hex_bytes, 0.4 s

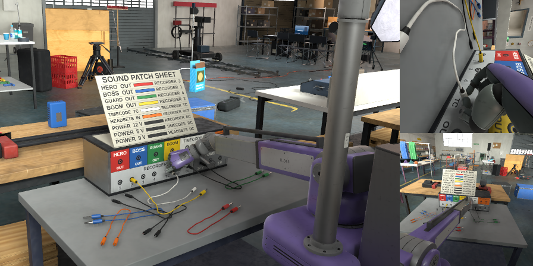R -98 699 1778, -44 72 54, -77 0 -63, 0, tips 17 38 104, 19 57 103, 7 33 70, -8 29 63, -17 31 56. Base. Camera 751, 1 28 96, 100 -4 0

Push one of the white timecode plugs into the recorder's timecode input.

8077FD7FE800800800FF17FB7E48157F1822819800800800800800800800800800800800800
